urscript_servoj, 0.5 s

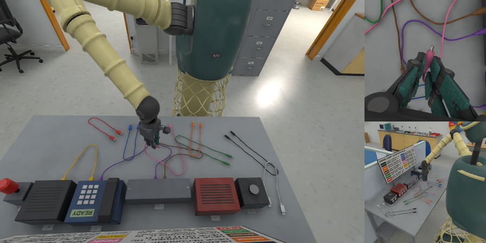R joints 130 47 23 121 -82 -48 -2, 606 -320 937, 0 0 -100, 84 -55 0, 11. Torso joints 730. Base. Camera 1024 -234 1593, -64 7 -77, 3 100 6
servoj([2.2657, 0.8228, 0.4076, 2.1131, -1.4288, -0.8441, -0.0310])
rq_move(230)
set_torso([0.730])
set_base([0.000, 0.000, 0.0000])

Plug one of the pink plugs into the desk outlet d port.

servoj([2.1929, 0.7847, 0.4177, 2.0071, -1.3817, -0.8033, 0.2719])
rq_move(255)
set_base([0.000, 0.000, -0.0003])
